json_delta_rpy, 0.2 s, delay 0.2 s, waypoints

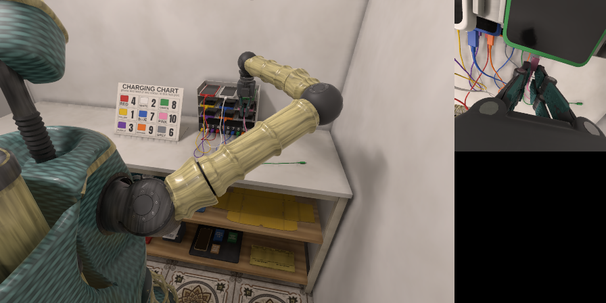R 775 -378 929, 3 0 -100, -2 -100 0, 11. Base. Camera -321 -456 1392, 83 12 -54, 16 -99 3

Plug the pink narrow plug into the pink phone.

{"arm": {"position": {"x": 9.6, "y": 1.0, "z": 1.4}, "grip": 0.02}, "base": {"forward": 0.5, "left": 0.0, "turn_left": 0.0}}
